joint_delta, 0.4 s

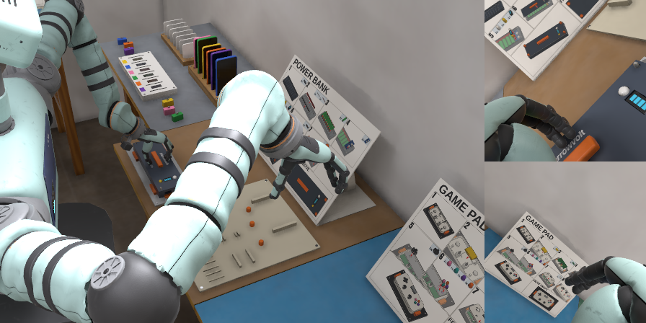R joints 112 80 -77 110 -120 95 -152, 478 -222 489, 0 0 -100, 100 0 0, 81, tips 13 -10 103, 18 89 104, 3 89 105. L joints 58 94 -120 117 -12 -42 146, 307 456 39, 3 -1 -100, -98 -21 -2, 37, tips 12 -14 104, 20 -64 105, 5 -64 105. Torso joints 313. Base. Camera 217 -818 1064, 20 75 -63, 97 -24 2

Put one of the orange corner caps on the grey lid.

R499499500498500499499500 L595483494500518622311499t500500500i500500500m500500500 B500500500
